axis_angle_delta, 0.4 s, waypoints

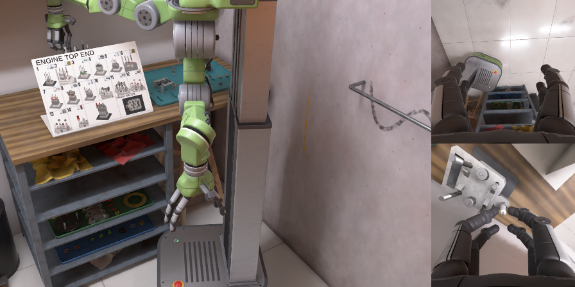R 604 -539 1017, 0 0 -100, 43 90 0, 15, tips 18 -15 147, 18 16 147, -18 15 147, -18 -15 147. L 96 468 924, 0 0 -100, 93 37 0, 126, tips 18 74 147, 18 -74 147, -18 -74 147, -18 74 147. Base. Camera 159 1439 1782, -10 -84 -54, -99 10 2

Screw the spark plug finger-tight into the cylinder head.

right position: 0.0 1.6 -0.1; rotation: 0.00 0.00 1.00 51.1; gripper: 1.4; thumb: 0.0 0.0 0.0; index: 0.0 0.0 0.0; middle: 0.0 0.0 0.0; ring: 0.0 0.0 0.0
left position: 0.0 0.0 0.0; rotation: -0.80 0.60 -0.02 0.1
base: 0.0 0.0 0.0
